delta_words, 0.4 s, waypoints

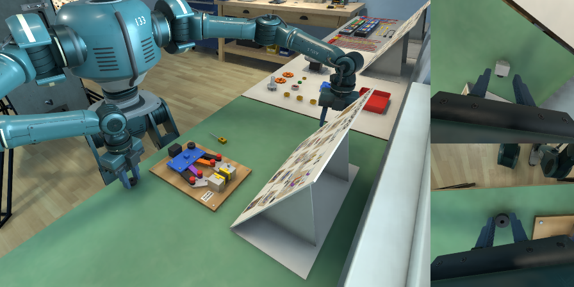R -257 514 501, 1 100 0, 46 0 89, 30. L 385 469 707, 0 100 0, 94 0 -35, 44. Base. Camera 1352, -1 61 79, 100 2 0

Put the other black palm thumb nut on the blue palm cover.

R up 3 tipaway 0 close 17 L up 1 B500500500
